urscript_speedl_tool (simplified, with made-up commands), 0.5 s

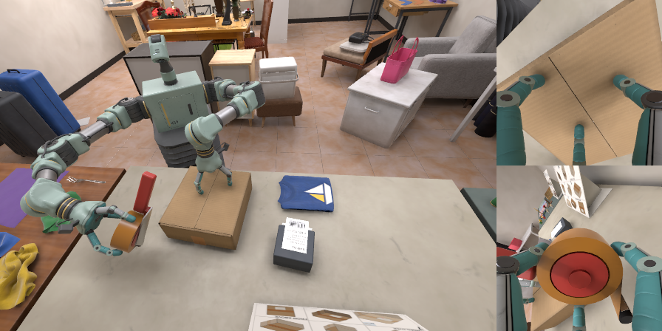R -383 557 314, 88 43 -19, -46 88 -11, 100, tips 0 -56 146, 51 29 147, -51 29 146. L -179 642 561, 0 100 0, 98 0 -21, 111, tips 0 63 147, 55 -32 147, -55 -32 147. Base. Camera 1561, -5 71 70, 100 7 0

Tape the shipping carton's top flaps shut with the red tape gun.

right: speedl(in_tool([0.025, -0.032, 0.072, 0.39, 0.04, 0.41]), a=5)
right: rq_move(103)
right: set_thumb([0.000, 0.000, 0.000])
right: set_index([0.000, -0.002, 0.000])
right: set_middle([-0.002, -0.002, 0.000])
left: speedl(in_tool([0.000, 0.000, 0.000, 0.00, 0.00, 0.00]), a=5)
left: rq_move(81)
left: set_thumb([0.000, 0.000, 0.000])
left: set_index([-0.002, 0.000, -0.001])
left: set_middle([0.000, 0.000, 0.000])
set_base([0.000, 0.000, 0.000])
